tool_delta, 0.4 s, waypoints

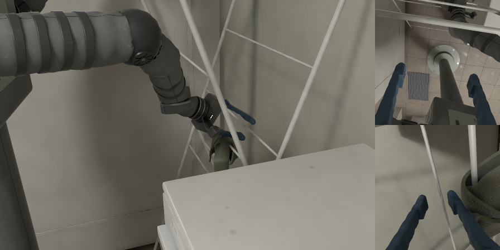R 149 478 1022, 78 52 35, -52 85 -8, 41. L -173 70 982, 0 100 0, 26 0 -97, 124. Camera 1328, -2 41 91, 100 4 0

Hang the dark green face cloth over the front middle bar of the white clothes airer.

R497479482502501499501
